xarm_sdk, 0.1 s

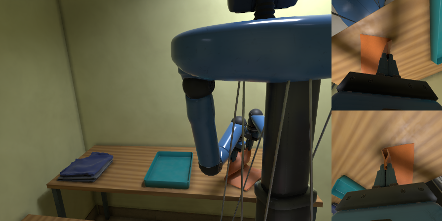R 454 -231 154, 12 10 -99, -84 -52 -15, 7. L 348 -67 160, 14 7 -99, 83 53 16, 5. Base. Camera -632 461 746, 95 -16 -25, -18 -98 -7
right.set_servo_cartesian([454.4, -231.0, 154.0, -171.1, 0.9, -57.8])
right.set_gripper_position(62)
left.set_servo_cartesian([347.8, -67.2, 160.0, 171.0, 1.0, 122.5])
left.set_gripper_position(45)
base.move(0.0, 0.0, 0.0)

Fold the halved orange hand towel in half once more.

right.set_servo_cartesian([454.5, -231.1, 173.7, -171.0, 0.9, -57.8])
right.set_gripper_position(8)
left.set_servo_cartesian([348.0, -67.3, 179.7, 170.9, 1.0, 122.5])
left.set_gripper_position(0)
base.move(0.2, 0.1, 0.0)
